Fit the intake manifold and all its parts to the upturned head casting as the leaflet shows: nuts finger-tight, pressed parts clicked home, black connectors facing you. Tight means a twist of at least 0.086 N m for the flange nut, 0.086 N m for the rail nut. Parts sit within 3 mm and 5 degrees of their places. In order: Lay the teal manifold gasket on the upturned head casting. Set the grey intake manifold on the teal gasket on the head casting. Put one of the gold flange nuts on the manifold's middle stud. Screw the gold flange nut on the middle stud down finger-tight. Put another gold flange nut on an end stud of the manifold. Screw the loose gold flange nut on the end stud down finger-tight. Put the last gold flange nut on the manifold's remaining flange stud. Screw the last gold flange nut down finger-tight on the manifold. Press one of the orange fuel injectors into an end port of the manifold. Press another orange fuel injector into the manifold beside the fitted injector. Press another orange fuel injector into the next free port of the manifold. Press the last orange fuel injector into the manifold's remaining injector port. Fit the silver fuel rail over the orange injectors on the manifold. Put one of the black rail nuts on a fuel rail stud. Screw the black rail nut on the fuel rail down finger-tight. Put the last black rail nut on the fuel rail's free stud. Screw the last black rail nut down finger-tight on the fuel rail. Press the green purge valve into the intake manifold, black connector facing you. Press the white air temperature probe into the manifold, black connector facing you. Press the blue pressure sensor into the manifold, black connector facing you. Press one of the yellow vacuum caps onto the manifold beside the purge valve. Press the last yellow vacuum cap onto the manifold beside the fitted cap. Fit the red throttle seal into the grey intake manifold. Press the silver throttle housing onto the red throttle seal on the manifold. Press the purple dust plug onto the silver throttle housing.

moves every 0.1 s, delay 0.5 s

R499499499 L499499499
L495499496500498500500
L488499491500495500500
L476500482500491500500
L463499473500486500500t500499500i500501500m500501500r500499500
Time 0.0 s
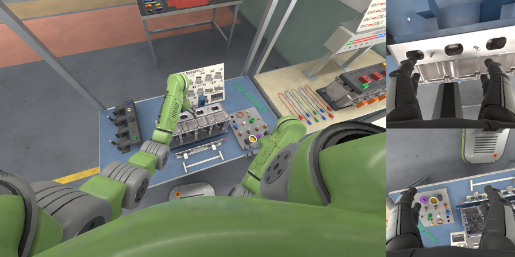C564 R584672303500600500401500485126t518426647i518574647m482574647r482426647e540633244 L483672356500600500599500514126t518574647i518426647m482426647r482574647e462629285

L452499465500482500500t500494500i500506500m500506500r500494500
L446499461500479500500t500488500i500512500m500512500r500488500
L444500459499478500500t500489500i500511500m500511500r500488500
L443500459499477500500t500491500i500511500m500511500r500489500e482496459
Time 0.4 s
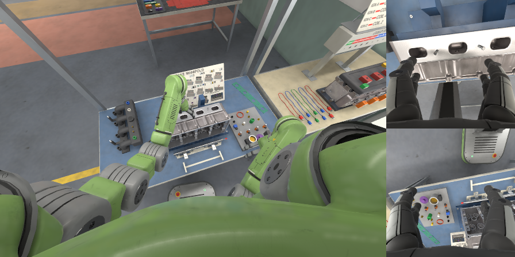C564 R584672303500600500401500485126t518426647i518574647m482574647r482426647e540633244 L480672354500600500598500519126t518574647i518426647m482426647r482574647e461630283

L443500459499477501500t500494500i500511500m500511500r500489500e486491459
L444500459499477501500t500495500i500504500m500504500r500496500e490490461
L444501459499477501500t500495500i500504500m500504500r500496500e494489464
L444500460499478501500t500501500i500507500m500507500r500493500e498488469
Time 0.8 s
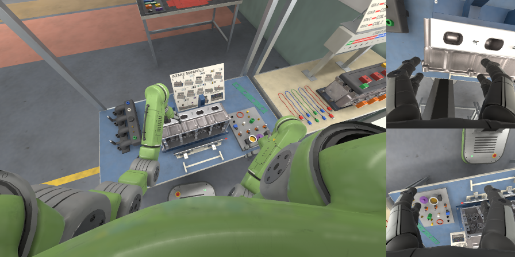C564 R584672303500600500401500485126t518426647i518574647m482574647r482426647e540633244 L460672340501600501590499545113t518565647i518435647m482435647r482565647e453637270

L444500460499478501500t500487501i500529498m500529498r500471498e500492475
L443500459499477501500t500498500i500501500m500501500r500500499
L443500459499477501500t500491499i500505500m500505500r500495500
L443500459499478501500t500504499i500486500m500486500r500514500
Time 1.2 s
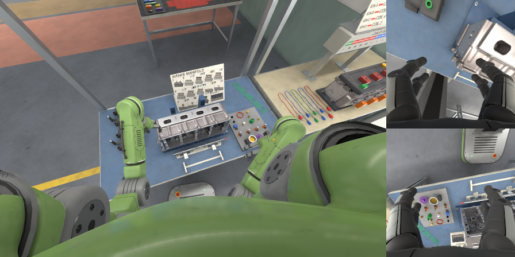C564 R584673303500600500401500485126t518426647i518574647m482574647r482426647e541633244 L434672321501600501567499574094t518555647i518445647m482445647r482554647e446635249

L444500459499478501500
L444500459499477501500
L443499459499477501500
L442499459499478501500
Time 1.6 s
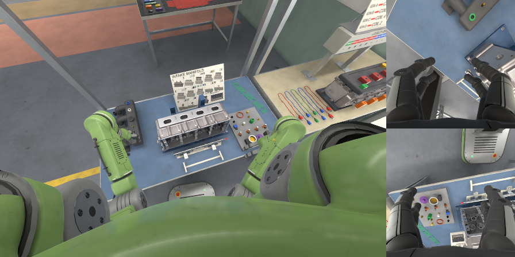C564 R584673303500600500401500485126t518426647i518574647m482574647r482426647e541633245 L414672307501600501543499590075t518549647i518458647m482458647r482542647e447633242

L443499459499478501500
L443500459499477501500
L445499461499478501500
L450499463499480501500
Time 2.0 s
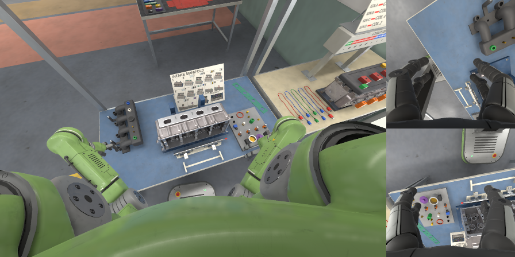C564 R584673303500600500401500485126t518426647i518574647m482574647r482426647e541633245 L390672290501600501512499599087t518552647i518449647m482449647r482551647e446632241

L460499470499484502500
R501500499 L472499479499489502500
L485498489499494501500
L495498495
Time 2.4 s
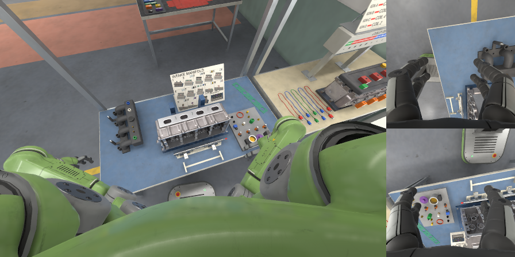C564 R584673303500600500401500485126t518426647i518574647m482574647r482426647e541633244 L367672273501600501480499598088t518552647i518448647m482448647r482552647e436631244

hold
hold
hold
hold
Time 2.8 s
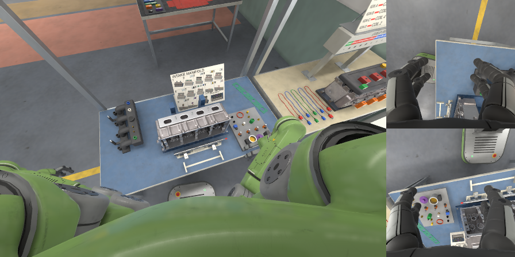C564 R584673303500600500401500485126t518426647i518574647m482574647r482426647e541633245 L352672263501600501461500592088t518552647i518448647m482448647r482552647e425630244

hold
Re501505501
Re502509502 Le499501500
hold
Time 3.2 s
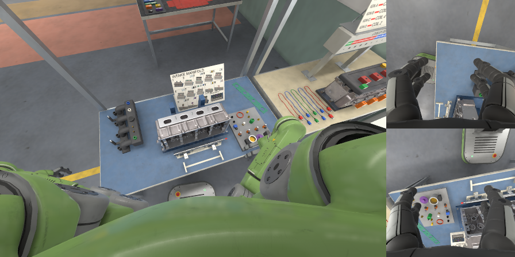C564 R584673303500600500401500485126t518426647i518574647m482574647r482426647e541633244 L351672262500600500460500592088t518552647i518448647m482448647r482552647e423630244

hold
hold
hold
B500499500
B502494502
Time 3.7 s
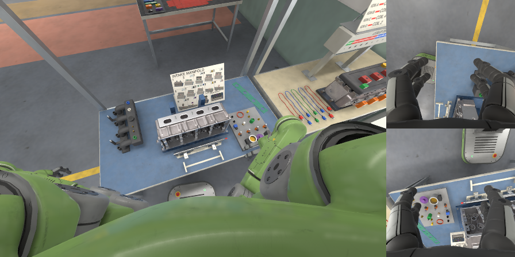C564 R584671303500600500401500486126t518426647i518574647m482574647r482426647e541634245 L351671262500600500460500592088t518552647i518448647m482448647r482552647e423629244

B504485504
B507475506
B510466508
L505497502 B513458511
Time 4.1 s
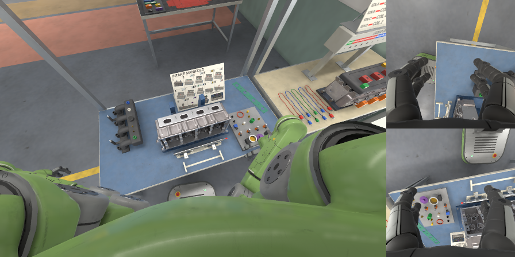C564 R584671303500600500401500485126t518426647i518574647m482574647r482426647e541634245 L351670262500600500460500592088t518552647i518448647m482448647r482552647e423629244

B514452513
B516446514
B518441515
B519437516
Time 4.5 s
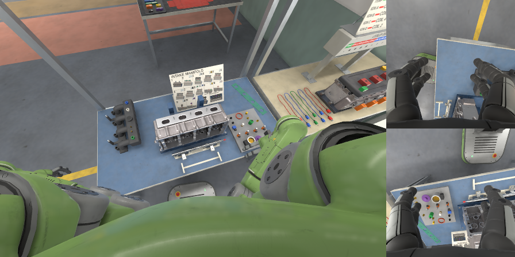C564 R586671304501600500401501485126t518426647i518574647m482574647r482426647e542634245 L353671262501600500460500592088t518552647i518448647m482448647r482552647e424629245

B519435517
B520433518
B520433518
B520434517
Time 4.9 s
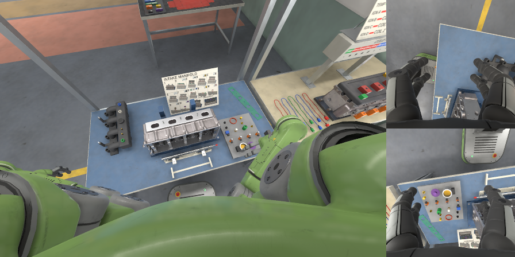C564 R585671303500600500401500485126t518426647i518574647m482574647r482426647e539634244 L351670262500600500460500592088t518552647i518448647m482448647r482552647e421629243

B518437516
B517442515
B516447514
B514453512
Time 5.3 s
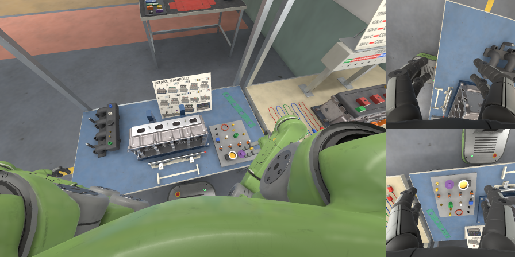C564 R585671303500600500401500485126t518426647i518574647m482574647r482426647e538634244 L351670262500600500460500592088t518552647i518448647m482448647r482552647e420629244

B512460510
B509468508
B507476506
B504485504
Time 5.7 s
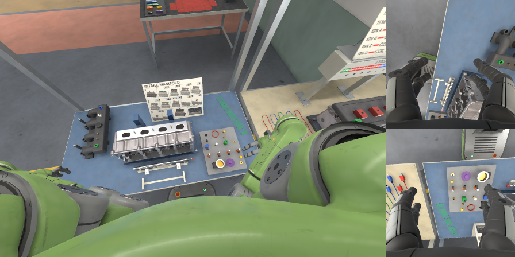C564 R584672303500600500401500485126t518426647i518574647m482574647r482426647e537634243 L351670262500600500460500592088t518552647i518448647m482448647r482552647e419629243

hold
hold
B500500500
R499501499 L499502499
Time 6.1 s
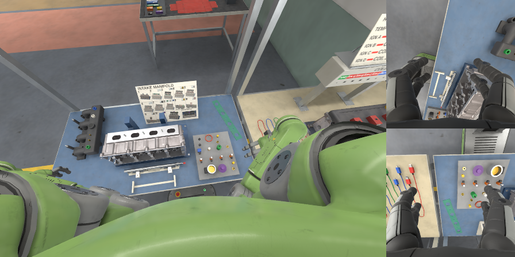C564 R584672303500600500401500485126t518426647i518574647m482574647r482426647e540634244 L350670262500600500460500592088t518552647i518448647m482448647r482552647e422629243

R502506500e500505500 L502504500e500506500
R503512500e500511500 L503509501e500512500
R502517500e500517500 L502515500e500517500
R501521500e500521500 L501520499e500520500
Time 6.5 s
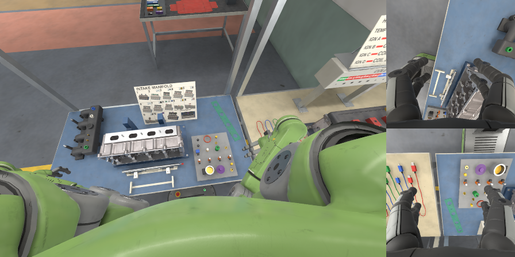C564 R584671303500600500401500485126t518426647i518574647m482574647r482426647e541634245 L351670262500600500460500592088t518552647i518448647m482448647r482552647e422629244

R500525499e500524500 L500525499e501523500
R499527499e500525499 L500527499e501525500
R500525499e500524500 L500525500e500524500
R501524500e500524500 L500523500e500524500
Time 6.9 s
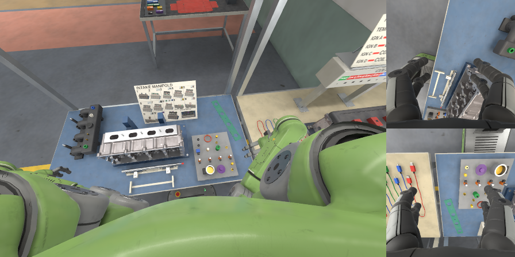C564 R584672303500600500401500485126t518426647i518574647m482574647r482426647e541633245 L351671262500600500460500592088t518552647i518448647m482448647r482552647e423628244

R502523500e500523500 L501522500e500523500
R501522500e500522500 L501521499e500523500
R501522499e500523500 L501521499e500522500
R500522499e500523500 L501522499e500523500
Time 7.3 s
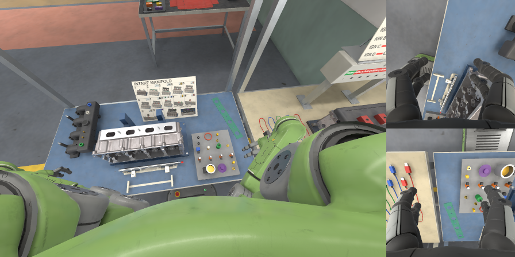C564 R584673303500600500401500486126t518426647i518574647m482574647r482426647e541633245 L351672262500600500460500592088t518552647i518448647m482448647r482552647e423628244

R500522499e500523500 L501522500e500523500
R500524499e500523500 L500523500e500523500
R501523500e500523500 L500523500e500523500
R501523500e500523500 L501522499e500523500
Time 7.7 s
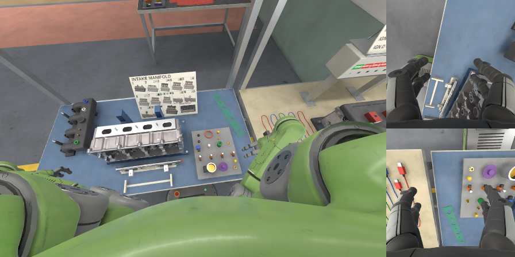C564 R584673303500600500401500485126t518426647i518574647m482574647r482426647e541633245 L351672262500600500460500592088t518552647i518448647m482448647r482552647e423628244

R501523500e500523500 L501521499e500523500
R501523499e500523500 L501522499e500523500
R501522499e500523500 L500522500e500523500
R500522499e500523500 L500522500e500522500
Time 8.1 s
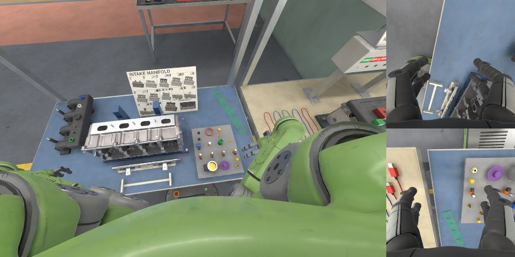C564 R584673303500600500401500485126t518426647i518574647m482574647r482426647e541634245 L351672262500600500460500592088t518552647i518448647m482448647r482552647e423628244

R500519500e500520500 L500518500e500521500
R501514500e501516501 L501514499e500518500
R501509500e501511501 L501508499e500511500
hold
